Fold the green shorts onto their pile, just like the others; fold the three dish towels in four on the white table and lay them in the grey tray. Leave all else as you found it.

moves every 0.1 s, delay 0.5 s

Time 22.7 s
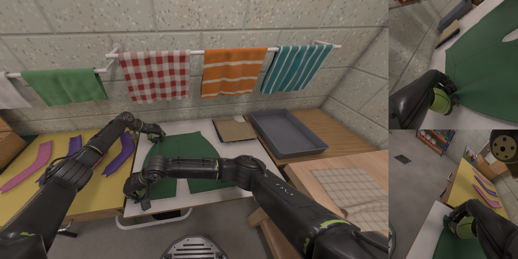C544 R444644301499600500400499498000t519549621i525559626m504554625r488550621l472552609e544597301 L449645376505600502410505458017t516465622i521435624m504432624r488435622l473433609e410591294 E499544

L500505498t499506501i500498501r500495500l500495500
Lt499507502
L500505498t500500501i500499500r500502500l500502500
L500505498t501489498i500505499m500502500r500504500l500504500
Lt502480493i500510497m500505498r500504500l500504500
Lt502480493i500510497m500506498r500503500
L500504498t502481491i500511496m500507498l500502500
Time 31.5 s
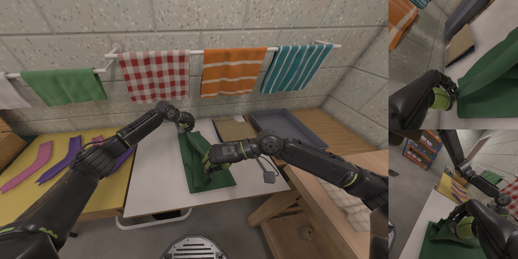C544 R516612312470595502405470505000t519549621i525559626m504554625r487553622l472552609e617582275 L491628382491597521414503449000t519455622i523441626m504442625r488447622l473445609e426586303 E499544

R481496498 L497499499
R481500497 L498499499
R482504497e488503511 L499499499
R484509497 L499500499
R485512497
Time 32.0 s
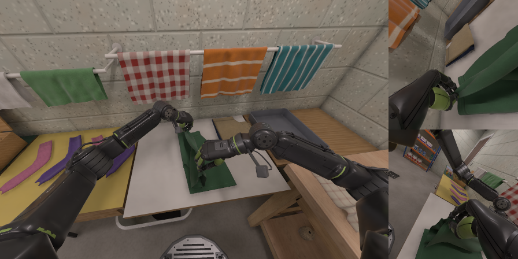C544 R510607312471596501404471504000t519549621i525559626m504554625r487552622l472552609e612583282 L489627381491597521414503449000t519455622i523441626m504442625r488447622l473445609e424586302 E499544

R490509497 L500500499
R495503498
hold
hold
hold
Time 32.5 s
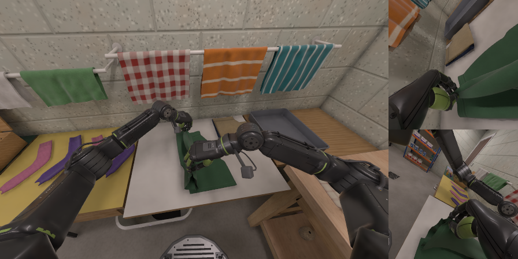C544 R501607311471596500404471503000t519549621i525559626m504554625r488551622l472552609e606584288 L488627381491597521414503449000t519455622i523441626m504442625r488447622l473445609e423586302 E499544

R500499499
hold
L499499498
hold
hold
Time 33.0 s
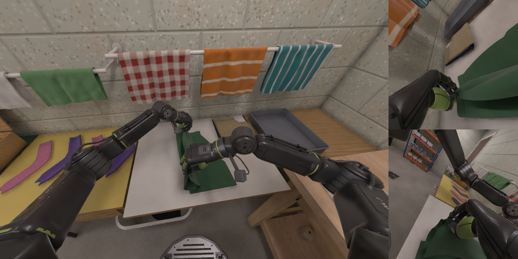C544 R497611311471596500404471503000t519549621i525559626m504554625r488550621l472552609e604586289 L488627381491597521414503449000t519455622i523441626m504442625r488447622l473445609e423587302 E499544

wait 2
R506502499 L502499499
R513505500 L505500500
R518507501500501500500 L507501500500499499500
R520508501 L508502499
R521510501501501501500 L508503499500499500500
R522512502 L508503500
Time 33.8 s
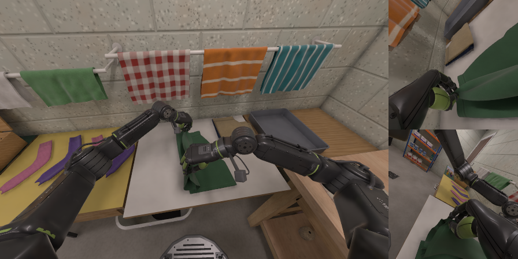C544 R497611311471596500404471503000t519549621i525559626m504554625r488550621l472552609e604586289 L488627381491597521414503449000t519455622i523441626m504442625r488447622l473445609e423587302 E499544

R523513503500501501500 L509504500500499500500
R524515503500501501500 L509505500
R525517502500501502500 L509506501500499500500
R526518503500501502500 L509506501500499501500
R524518503500501502500 L508507500500499501500
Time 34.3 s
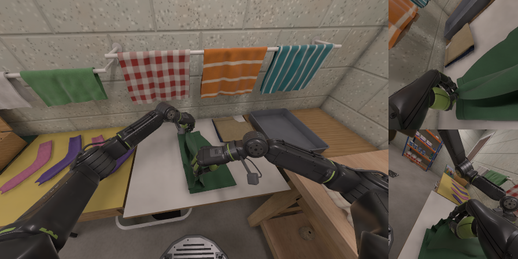C544 R506615311470595501405470504000t519549621i525559626m504554625r488550621l472552609e611586282 L492629381492597521415504448000t519455622i523441626m504442625r488447622l473445609e426587302 E499544

R522518502500501501500 L507507500500499501500
R519517501500501501500 L505507500
R517517501501501501500 L505505500
R515516501501501501500 L504505499500500501500
R512514500500501501500 L503505499
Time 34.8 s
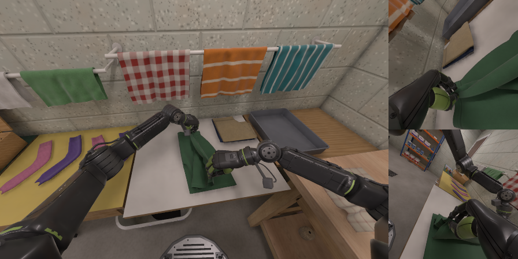C544 R521625314467594502406467506000t519549621i525559626m504554625r488550621l472552609e619585270 L497633382490597520416503446000t519455622i523441626m504442625r488447622l473445609e431588303 E499544

R511513500500501501500 L503504499
R509511500e501500496 L501504500
R505506499500500501500e501499499
L499500499500500500500
hold
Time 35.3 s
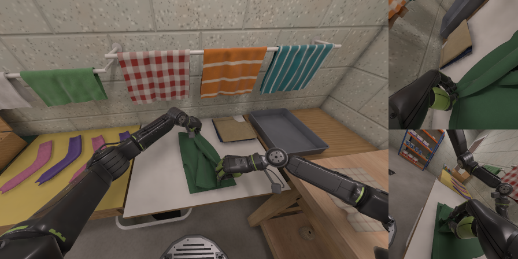C544 R531634315464593503407464507000t519549621i525559626m504554625r488551622l472552610e622586263 L500637382488597520416501445000t519455622i523441626m504442625r488447622l473445609e435589304 E499544

hold
hold
hold
hold
hold
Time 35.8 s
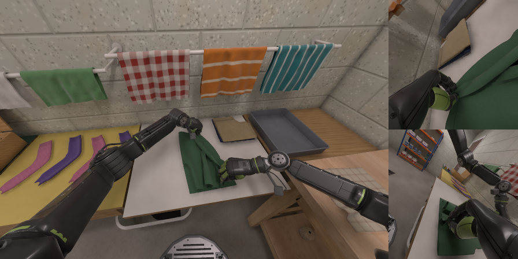C544 R534638315463593503408463508000t519549621i525559626m504554625r488552622l472553610e623586261 L501638382488597519416501445000t519455622i523441626m504442625r488447622l473445609e437589304 E499544

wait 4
R499499498500500498500t501520489i494480492 L499499500500500499500t501476487
R499500498500500496500t499512494i495485494m500495497r500501500l500502500 L499500500500500498500t499485493i497514495m500506497r500498500l500498500
R500500499499500496500t498496501i497494498m500502499r500506500l500505500 L500500500501500496500t497500500i498505498m500501499r500495500l500495500
R501500499499500495500t498484504i499501499m500507501r500507499l500507500 L500501500502500496500t497513502i499497499m500495500r500490500l500490500
R501500498500500494500t498480504i499504499m501510501r500508499l501511500 L501501499502500496500t497515503i500496500m500494501
R502500499500500494500t499482503r500507500l501507499 L503500499501500496500t497515502i500494500m500494501r500493500l500494500
R503500500499500494500t500489501i500507500m500507500r500508500l501507500 L504500499501500495500t499510501i500494501m500495501r500494500l500494500
R504500500499500494500t500495500l500506500 L505500500501500495500m500496500r500495500
R505500499500500493500t500495500i500506500m500506500r500507500l500508500 L505500500501501495500t500505500i500494500m500494500r500494500l500494500
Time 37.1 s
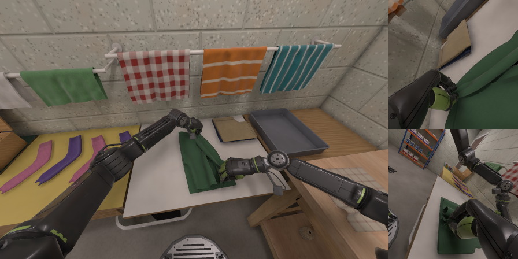C544 R535639316466594503406466508000t517549621i522560626m504555625r487555622l472555610e623586262 L502639383491598520416503446000t518456622i521440626m504442625r488445622l473443609e437590303 E499544

R506500500500501492500m500504500 L507500500502501495500
R509500500499502491500t500494500i500507500m500506500r500507500l500507500 L508500500502500495500t500506500i500494500m500494500r500493500l500493500
R511501500499502491500i500505500 L510499500501500495500t500504500r500495500l500495500
R512500501500502491500t500494500i500506500m500506500r500506500l500506500 L511499500501500495500t500506500i500495500m500495500r500494500l500494500
R513499501499502491500 L513499500502500496500i500496500m500496500
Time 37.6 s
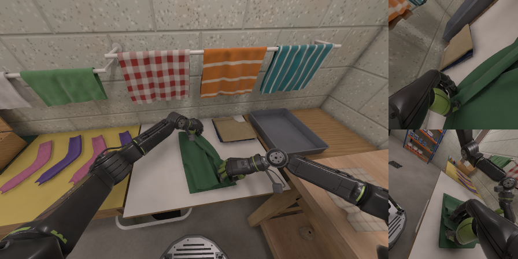C544 R537640315477597501403477508025t515526625i521566625m504567625r487566621l473567609e623584264 L504639383499598522417511446026t515474625i521433626m504433626r488433622l473431609e436592302 E499544

R514499501499502492500t500496500i500503500m500504500r500504500l500504500 L513500501502500496500t500504500i500496500m500496500r500497500l500497500
R515499501499502493500t500497500i500503500m500503500r500503500l500503500 L514499501502500497500t500503500i500497500m500497500r500497500l500497500
R517498502499502493500 L515498501502499497500
R518498502499502493500 L515497501502498497500
R516498501500502495500 L513498500502498497500
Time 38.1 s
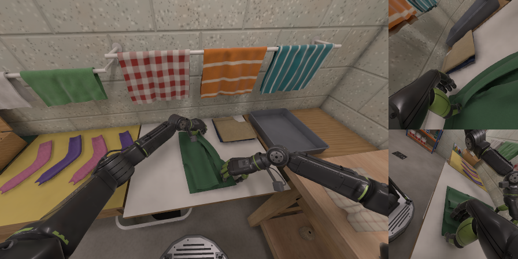C544 R542641316491600501401491511039t515520625i521574625m504574625r487574622l473576609e623581265 L509640384507597524418519446039t515480625i521427626m504426626r488425622l472424609e439594301 E499544

R512497501500502497500 L509497500502498498500
R509494500500503499500 L506494499502498498500
R507491500500503500500 L504491497502498497500
R506486500501504501500 L502488496502497497500
R505481500501504502500 L502484495502497497500
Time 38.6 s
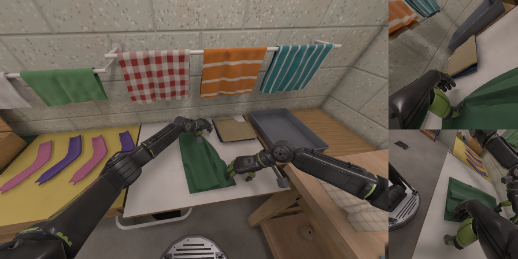C544 R553641317506600499401506515049t515515625i521579625m504579626r487579622l473581609e625578264 L518640385513595527420526446049t514485625i521421626m504421626r488420622l472419609e445595301 E499544

R505478500501504503500 L502481495502498498500
R503477499501504503500 L501480495502498498500
R502477499501505504500 L500480495502498498500e493498500
R501480499500504504500 L500483494501498498500
R500488499 L500488496501498498500
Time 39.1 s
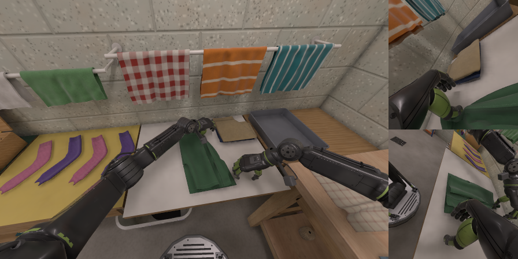C544 R558637318508600499403508521049t515515625i521579625m504579626r487580622l473581609e627574261 L522637385516594531424532444049t514485625i521421626m504421626r488420622l472418609e445596300 E499544

R499496499500501501500
L498499499500500500500
R499499499
L499499499
hold
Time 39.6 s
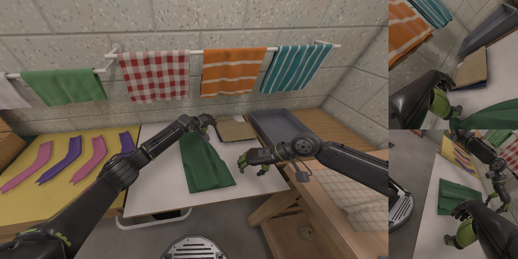C544 R560626318501600500404501529049t515515625i521579625m504579626r487580622l473581609e630569257 L523627383519592535427537442049t514485625i521421626m504421626r488420622l472418609e441597300 E499544

hold
hold
R498499499
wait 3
R498498499m500499500 L494495492498501501500r500501500
R496498499500499499500t500502500r500499500l500499500 L490491485496502503500t501499500i500501500m500501500l500501500
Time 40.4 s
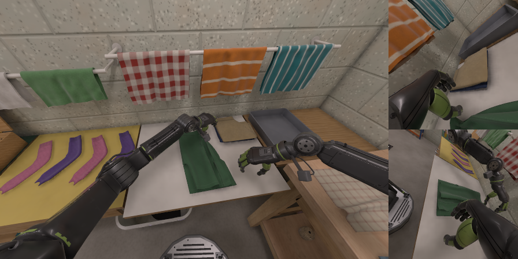C544 R560625318500600500404500529049t515515625i521579625m504579626r487580622l473581609e630568256 L523626383519592535428537442049t514485625i521421626m504421626r488420622l472418609e441597300 E499544

R495499499t500501500i500499500 L487490481495503503500
R495499499t500502500r500498500l500498500 L487490478495504503500r500502500l500502500
R495499499500499499500t501506499i500497500m500498499 L486491475494504504500t500494499i500503499m500502499
R494499498t500502500i500497500m500497500r500497500l500498500 L487492473494503504500t500497500i500503500m500503500r500503500l500502500
R492499498500499499500t500505499i500497500m500498500r500498500l500498500 L487493471493503504500t500495500i500503500m500502500l500502500
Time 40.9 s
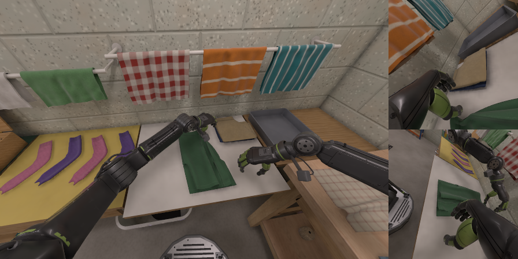C544 R559625318500600500404500529049t515515625i521579625m504579626r487580622l473581609e630568256 L521626381518593533427535441049t514485625i521421626m504421626r488421622l472418609e440597300 E499544

R491499498500499499500t499500500i500498500m500497500r500497500l500497500 L488494469493504505500t500499500m500502500r500502500l500503500
R491499499500498498500t500505500i500498500m500499500l500498500 L489495467493505505500t500495499i500503499
R491499499500498498500t500500501i500497500m500497500r500497500l500497500 L490497465493504505500t500501500i499500500r500503500l500503500
R489499498500498499500t501505500i500497500m500498500 L491501460493504505500t500496500i500502500m500502500
R488500498500497499500t500501500i500497500m500497500r500497500l500497500 L492503456493504505500t500499501i500502501m500504500r500503500l500503500
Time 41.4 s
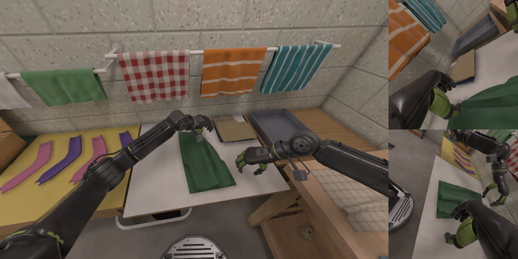C544 R557625318502600499404502528042t515519624i521576625m504576625r487577622l473579609e629570258 L515621368513596523421524443042t515481624i521425625m504424625r488423622l472421609e431596299 E499544

R487502498500497498500t500506499i500498500m500499500 L493505452493504505500t500493499i500504500m500502500e486502493
R486503498500497497500t499500500i500498500m500497500r500498500l500498500 L494507451493504505500t500499500m500503500r500503500l500502500
R486503498500496498500t500504500i500498500m500499500 L495510454494504504500t500495499i500503499r500502500
R487504498499496498500t500498500i500499500m500498500r500499500l500499500 L496511458495504504500t500502500i500499500m501500500l500501500
R488505498r500499500l500499500 L497511465496503504500t500498500i500502500m500501500
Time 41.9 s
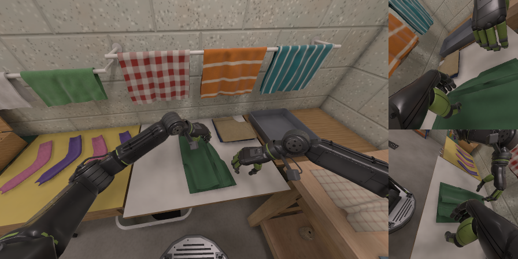C544 R552625317504600499403504524034t515523624i521572625m504573625r487573622l473575609e627572262 L509621349505599510416510447036t515477624i521427625m504426625r488427622l472425609e423596296 E499544

R488506498500498499500t500498500 L499511473496503504500t500503501i500500501
R490509498500498499500 L500513479497503503500
R492511498500499499500 L500514484498502502500
R493512498500499499500e496504505 L499515488498501502500
R493513498 L500515490499501502500
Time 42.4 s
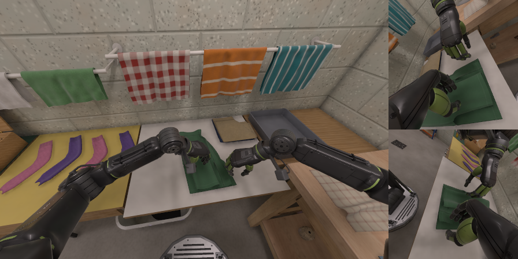C544 R546628317508600499402508518029t515526624i521569625m504570625r487570622l472573609e624576268 L506626324498600500412498453029t515474624i521430625m504429625r488430622l472427609e417599292 E499544

R494513499 L500514493500502502500
R495512498500500499500 L500513495
R497507499 L499508497
R498502499
R499499499
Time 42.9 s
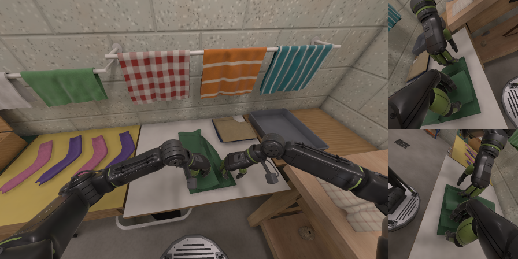C544 R541634317510600498402510515030t515524624i521569625m504570625r487570622l472572609e621580272 L506634315492600496410491457030t515476625i521431626m504430625r488430622l472428609e417603289 E499544

hold
hold
hold
hold
R499498500
hold
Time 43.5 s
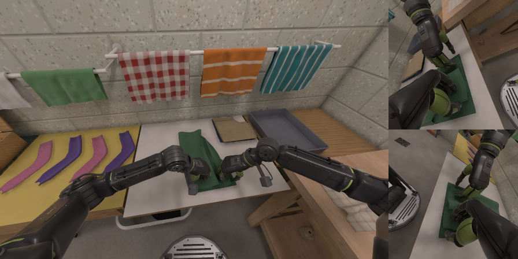C544 R540638316511599498402511515030t515524624i521569625m504570625r487570622l472572609e619582273 L506638314491599496410490458030t515476625i521431626m504430625r488430622l472428609e417605287 E499544

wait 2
R499502499 L500501499
R500506499 L499506499
R500509499 L499509499
R499509499 L499509499
R499507499 L499507499
R499503499
R499501499 L499501499
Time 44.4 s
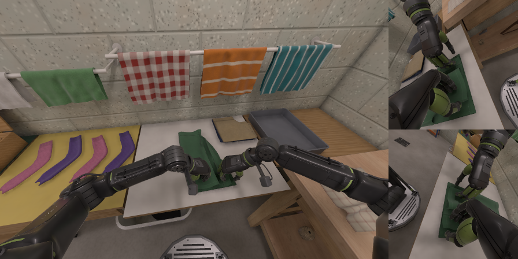C544 R540639317511599498402511515030t515524624i521569625m504570625r487570622l472572609e619582273 L506639314491599496410490458030t515476625i521431626m504430625r488430622l472428609e417605287 E499544

hold
R501500499 L498500498
R505500500 L496500498
R508500500 L495500498i500500499
R510500500 L495500497
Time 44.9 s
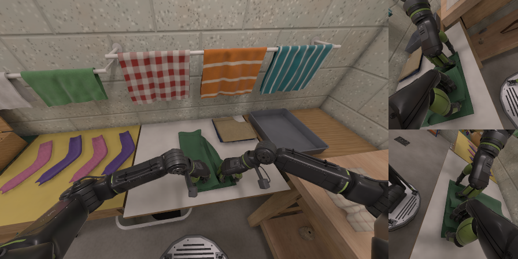C544 R540643317511599498402511515030t515524624i521569625m504570625r487570622l472572609e619584272 L506643314491599496410490458030t515476625i521431626m504430625r488430622l472428609e417606286 E499544

R510500500 L494500497
R509500500 L494500497
R509499501 L495500497
R510499501m500499500 L495500497
R510499500i500499500 L494499498
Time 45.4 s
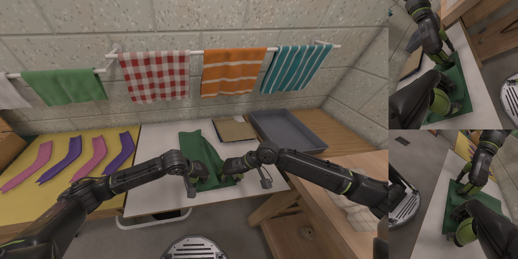C544 R543643317510599499402511515030t515524624i521570625m504570625r487570622l472572609e619583271 L505643313491600496410490458031t515476625i521431625m504430625r488430622l472428609e416606285 E499544

R509499500 L494499498i500500501
R509499500 L495500497
R508499500 L495500497m500501500
R508499500i499499500 L494499497i500501500
R509499501 L494500498i500502500
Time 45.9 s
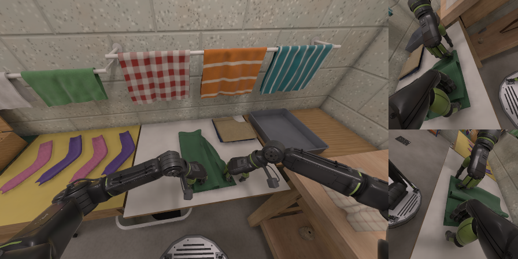C544 R548643318510599499402511515030t515524624i521570625m504570625r487570622l472572609e622581269 L503643312491600496410490458031t515476625i521431625m504430625r488430622l472428609e413606284 E499544

R507499501 L495500498
Ri500499500
Li500501499
Ri501500500 Li500501499
Ri501501500 Lm500499500
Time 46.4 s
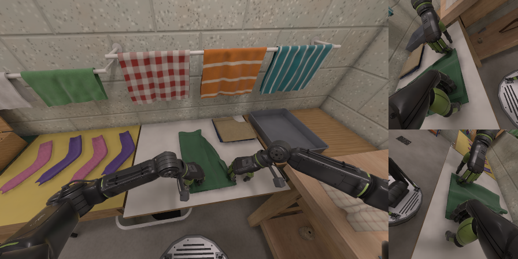C544 R553643318511599498402511515030t515524624i521569625m504569625r487570622l472572609e623580266 L500643311491600496410490458031t515476625i521430626m504431625r488430622l472428609e411606283 E499544

Rt500499500m500501500r500501500 L499499499
R499495499501502501500i500501500 L499495499500499500500m500499500
R498491499501504501500i500501500l500501500 L499491499500497499500t500501500i500499500m500498500r500499500l500499500
R498488499501506502500i500501500m500501500 L500488499501496499500m500499500
R497487499501506502500t500499500i500502500m500502500r500501500l500502500 L500488498501495499500t500502500i500498500m500499500r500498500
R497488498500507502500 L501488498501494498500i500498500
R496490499500508502500t500498500i500502500m500502500r500502500l500502500 L500490498501493498500t500502500i500498500m500498500r500498500l501498500
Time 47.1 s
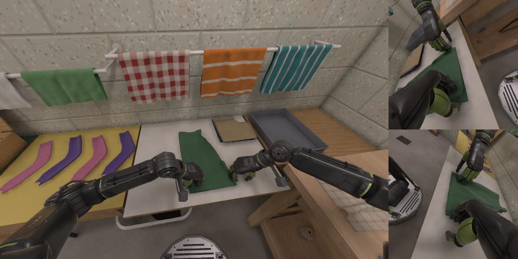C544 R555643318511599498402511515030t515524624i521569625m504569625r487570622l472572609e624579266 L499643311491600496410490458030t515476625i521431625m504431625r488430622l472428609e410606282 E499544

R496493499500509503500 L500493498501492497500
R495496498500510503500t500497500i500502500m500502500r500503500l500502500 L501496498501491497500t500503500i500497500m500497500r500498500l500497500
R493497497500512504500i500502500r500502500l500502500 L501498498501489496500t500502500i500498500
R491498496500513505500t500496500i500503500m500503500r500503500l500503500 L502498497501487496500t500503500i500497500m500497500r500497500l500497500
R490498496500514505500 L502499496501485495500
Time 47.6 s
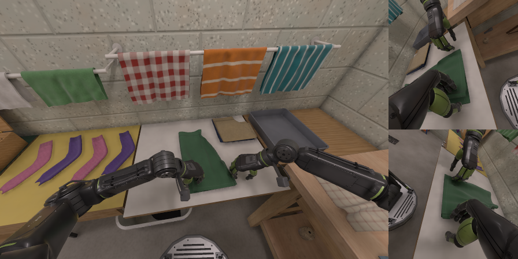C544 R553638318507600499403507525033t515523624i521571625m504571625r487571622l472574609e626577263 L500638311493600496413492451034t515478625i521429625m504429625r488428622l472427609e410606282 E499544

R489499495500515505500t501497500i500503500m500503500r500503500l500503500 L503499496501483495500t500503500i500497500m500497500r500497500l500497500
R489499495500516505500 L503499497501483495500
R489499495500515505500t500498500i500502500m500502500r500502500l500502500 L504498497502483495500t500503500i500498500m500498500r500498500l500498500
R489498496499514505500t500498500 L504499497502484495500
R490498496500513505500m500501500r500501500l500501500 L503500497501486495500i500499500l500499500
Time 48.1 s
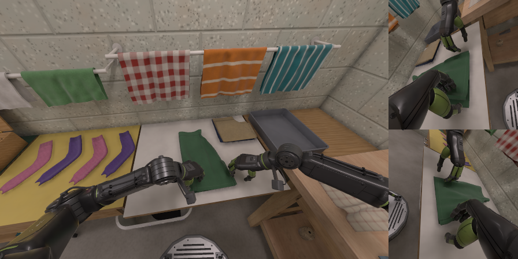C544 R550636318500600498410501544040t514520624i521574625m504574625r487575622l472577609e627575260 L501636310500600497424498435040t515480625i521426625m504425625r488425622l472423609e411609279 E499544

R491499497500512504500 L503500498501488496500
R492501497500510503500 L502500499501490498500
R493503498500508502500 L502503499501492498500
R495505498500507501500 L501506499502493498500
R495507498501506501500 L501508498502494499500
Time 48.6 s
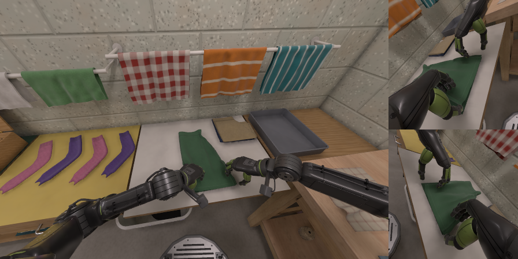C544 R544636316489599499428493569047t515516624i521577625m504578625r487578622l472580609e628577257 L504636309511599501450506414047t515484625i521423625m504422625r488422622l472420609e415616273 E499544

R495508498501505501500 L502508498501495499500
R496508499501504501500 L502508499501496499500
R497507499501503501500 L501507499501497499500
R498504499501502500500 L499505499501498500500
hold
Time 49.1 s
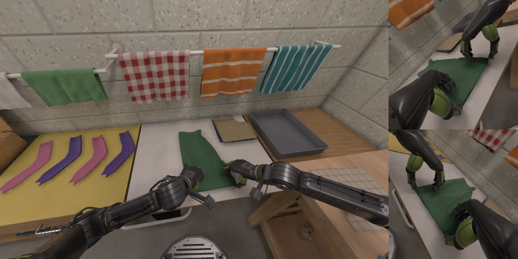C544 R541638315485599501441490580047t515515624i521578625m504578625r487578622l472580609e627581256 L505638309515599505465510407048t515485625i521422625m504422625r488422622l472419609e419621268 E499544

hold
hold
hold
hold
L499499500
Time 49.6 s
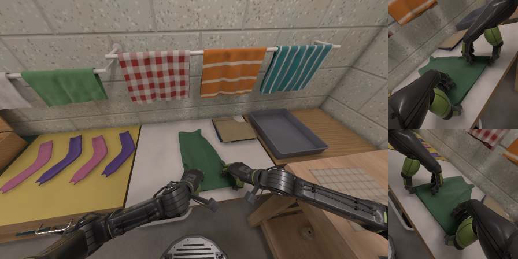C544 R540642315483599504446487583047t515515624i521578625m504578625r487579622l472580609e626585255 L506642309515599508471512405048t515485625i521422625m504422625r488422622l472419609e421623265 E499544

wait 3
R499502499 L499501500
R499506499 L499505500
R498507499 L499507499
R498505499 L500505499
R498503499 L500504499
hold
hold
L499503500t502501500
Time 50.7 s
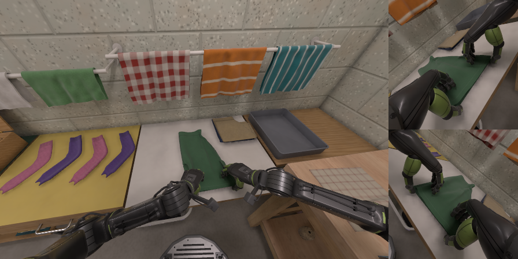C544 R539643315483599504446488583047t515515624i521578625m504578625r487579622l472580609e625586255 L506643310515599508471512405048t515485625i521422625m504422625r488422622l472419609e420623264 E499544

Rt502500501
hold
hold
R500503500 L499503500t502501500
Rt503500500
Lt503501500
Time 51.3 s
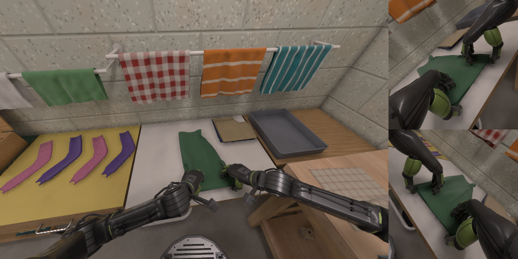C543 R539644315484599504446488583047t514515624i521578625m504578625r487579622l472580609e625587255 L506644310515599507471512405047t514484624i521422625m504422625r488422622l472419609e421623264 E499544

Lt503501501
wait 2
R499502500t501503500i500498500m500499500r500494500l500494500 L499503500499500500500t501497500i500501500m500501500r500506500l500506500
R498502501499500500500t501509499i500495499m500498499 L500503501t501491499i500505500m500503500
Rt501517498i499491499m500495499r500495500 L500503502499500500500t502482497i500509499m500505499
R498502502t503528493i499486497m500492498r500497500l500498500 Lt503471493i499514497m500508498r500502500l500502500
R498501502t502525493i499487498m500491499r500496500l500496500 L500501502t502474492i499514497m500510498r500504500l500504500
R498500501t502520493i500487497m500490498r500494500l500494500 L500501501501500500500t501481493i500513497m500510498r500505500l500506500
R498501500t500509497m500491499r500494500l500493500 L500502501t501491498m500509499r500506500l500507500
R498502500t499501501i500495499r500494500l500493500 L499502500501500500500t500500502i500504500r500506500l500506500
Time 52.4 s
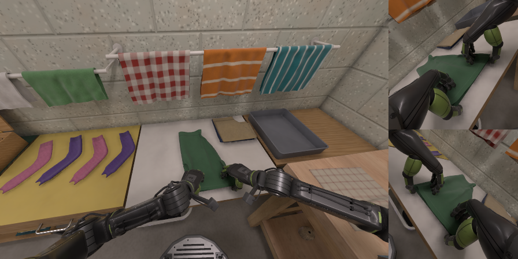C543 R539644315484599503445489583045t515517624i521575625m504577625r487574622l472576609e625587256 L506644310515599506471510405045t514483624i521424625m504423625r488426622l472424609e421623265 E499544

R498502500501500500500t499498502i500496500m500497501r500494500 L499502500r500506500l500505500
R499502500t499496503i500497501m500498501r500494500l501496500 L499503500t499503502i500503500m500502501r500506500l500504500
R499502500500500501500t499499501i500497500m500498501l501497500 L500503501500500499500t499501501i500504500m500503501r500505500l501504500
R499503501t499500501m500498501r500495500l500497500 Lt499501501i500503500
R499503501500501500500t500505499i500495499m500497500r500495500l500497500 L499504501500499500500t500493498i500507499m500504500r500504500l500503500
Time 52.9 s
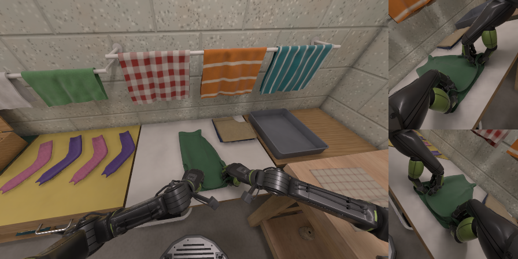C544 R538645316484599503445488583002t518546618i521560623m504565623r487567622l472569609e624588256 L507645311515599507471511405002t517454617i521439623m504435623r488432622l472431609e421623265 E499544

Rl500497500 Lr500504500
R499503500500500500500t501513495i500491497m500496499r500496499 L499503501500500500500t501485494i499511496m501505499r500504500l500502500
R499503501t501515494i499490497m500495499r501495498l500498500 L499504501m501505499r500504500l500503500
R499503501t502520490i499487495m500494498r501495498l500498500 L499504501500500500500t501481491i499514495m500506498r500504499
R499503501t502521489i499485494m501494498l500498500 Lt502480490i500515494m500506498l500502500
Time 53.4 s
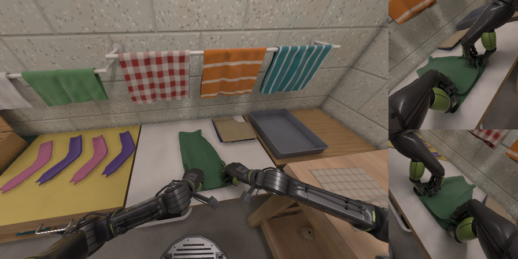C543 R538645317483598505445486583002t517542621i521558624m504561624r487562622l473562609e624588256 L507645312516598509471513405002t517457620i521441624m504439624r488438622l473438609e421623265 E499544

R499503501500500501500t502522489m501493498l500498500 L499504501500500500500i500516494m500507498r500503500l500502500
R499503501i499484494 Lt502479489i499517493r500503500
Rt502522489l500499500 L499504501
Rm500493498r500498500l500499500 L499504500i498518493m501506498r500502500l500501500
R499503501t502523488i500483493l500498500 Lt502479489
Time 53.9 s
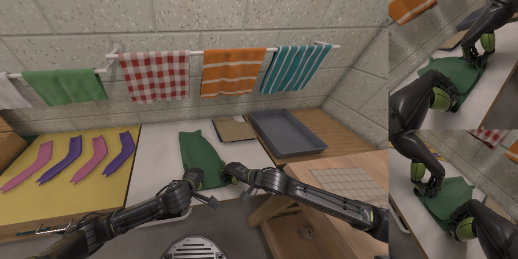C543 R537645318482598506446485583000t517543621i521558625m504558623r488557621l472558609e623589256 L508645313516598510471515405000t517455621i520441625m504443624r488442622l472442609e421623265 E499544

Ri500482493 Lt502478489r500502500
R499503500r500498499 Ll501501500
Rt502524488m501493498 Li499519492m500506497r500502500
Lm500507497r501505498l500501500
Rl500499500
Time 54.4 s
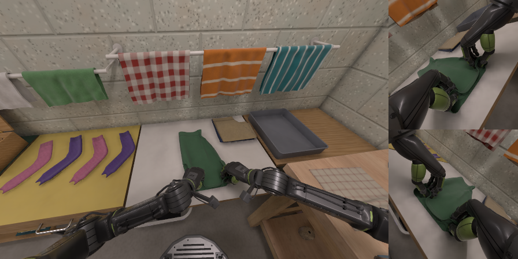C543 R537645319481598507446484582000t517544621i520558625m504556624r488555621l472556609e623589257 L508645314516598511471516406000t517455621i521441625m504445624r488445622l472444609e421623265 E499544

Ri497482492m500492497
R499503500t501525487 L498503499
hold
hold
hold
hold
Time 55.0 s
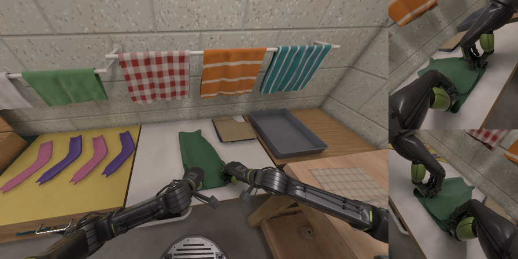C543 R537644319481598507446484582000t518544622i523557625m505556624r488553620l472554609e623589257 L508645314516598511471516406000t516455621i519441625m504445624r488448621l472446609e421623265 E499544

R499499501 L498499501
R499495501 L498495501
R499490502 L498491502
R499487503 L499487503t503480490i501518493m501505497
R499485502 L500485503t501488495i502514496m500503499r499499500
R499485502 L500485502t501494498i502510497m500501499r499498501
R499485502 L499485502l500501500
R499485502 L499486502i500510496m500502499
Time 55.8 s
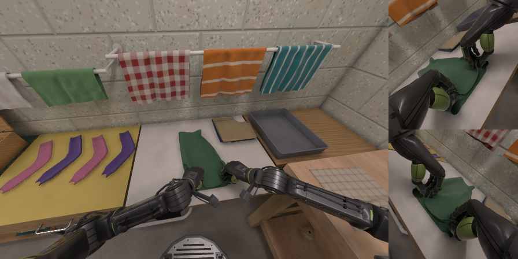C544 R537643319481598506446484583000t517545621i523557625m504556625r488553620l472553609e623589256 L508643314516598510471514405000t516454621i518441625m504446624r488450620l472446609e421623265 E499544

R498487501 L499487502i499510497
R499489501 L499489501r500501500
L499493500
hold
R498499499 Lt500491497
